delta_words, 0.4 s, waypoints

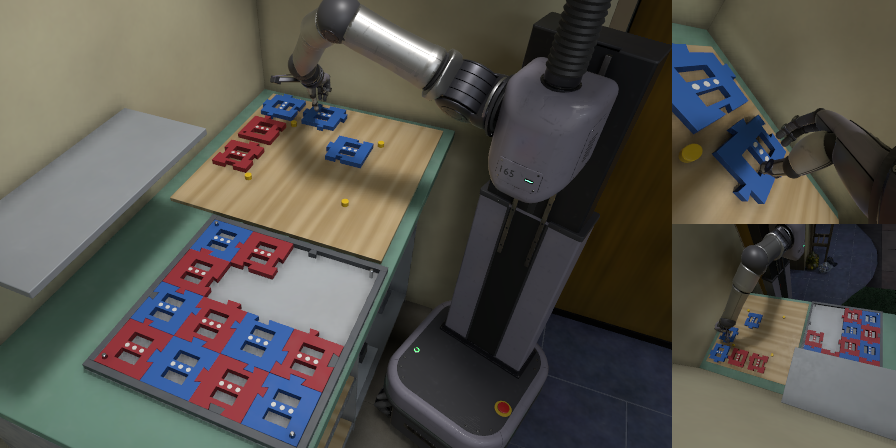R -44 757 1301, 10 99 9, 31 -12 94, 34, tips 12 13 106, 18 60 105, 4 59 105, -8 34 54. Base. Camera 1655, 0 69 73, 100 0 0

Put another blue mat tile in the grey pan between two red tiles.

R up 1 near 1 tipaway 0 close 16t500517498i500500500m500502500r500500499 B499501500
